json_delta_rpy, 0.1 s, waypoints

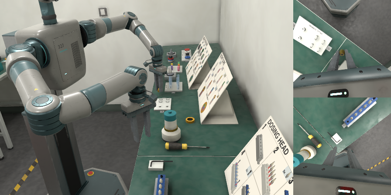R 561 -204 169, 0 0 -100, -55 -84 0, 44. L 384 498 45, 0 0 -100, -86 51 0, 24. Base. Camera 958 -1025 780, -36 82 -44, 93 36 -9

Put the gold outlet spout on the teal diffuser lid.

{"right": {"position": {"x": 1.1, "y": -1.3, "z": -0.9}, "rotation": {"roll": 0.1, "pitch": -0.1, "yaw": 0.2}}, "left": {"position": {"x": 39.3, "y": -84.9, "z": 27.7}, "rotation": {"roll": 0.1, "pitch": 0.0, "yaw": 0.0}, "grip": 0.01}, "base": {"forward": 0.1, "left": 0.1, "turn_left": 0.0}}
